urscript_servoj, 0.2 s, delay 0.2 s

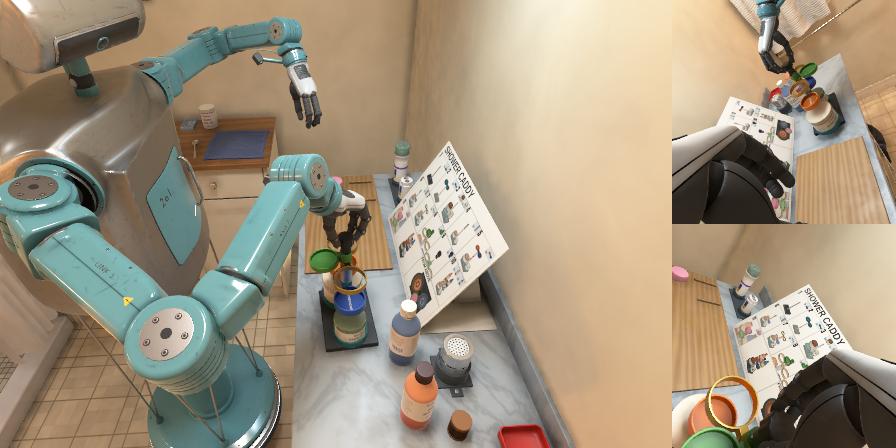R joints 78 44 -68 113 68 -72 28, 480 -121 267, -1 0 -100, 78 62 -1, 26, tips 14 26 124, 21 67 125, 4 68 125. L joints 92 79 -75 114 111 -69 -25, 403 300 321, 0 0 -100, -50 87 1, 37, tips 15 -21 125, 21 -73 126, 4 -73 126. Torso joints 398. Base. Camera 448 -692 787, 2 76 -65, 100 -5 -3
servoj([1.3629, 0.7728, -1.1783, 1.9703, 1.1814, -1.2569, 0.4806]) # right
rq_move(186) # right
set_thumb([0.014, 0.026, 0.124]) # right
set_index([0.021, 0.067, 0.125]) # right
set_middle([0.004, 0.068, 0.125]) # right
servoj([1.6121, 1.3807, -1.3080, 1.9942, 1.9347, -1.2071, -0.4447]) # left
rq_move(156) # left
set_thumb([0.015, -0.021, 0.125]) # left
set_index([0.021, -0.073, 0.126]) # left
set_middle([0.004, -0.073, 0.126]) # left
set_torso([0.398])
set_base([0.000, 0.000, 0.0000])

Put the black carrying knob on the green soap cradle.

servoj([1.4044, 0.5656, -1.2537, 2.0288, 0.8191, -1.8124, 1.4613]) # right
rq_move(222) # right
set_thumb([0.015, 0.028, 0.124]) # right
set_index([0.022, 0.065, 0.125]) # right
servoj([1.6144, 1.3805, -1.3068, 1.9975, 1.9337, -1.2084, -0.4404]) # left
set_thumb([0.015, -0.020, 0.125]) # left
set_base([0.000, 0.000, -0.0001])
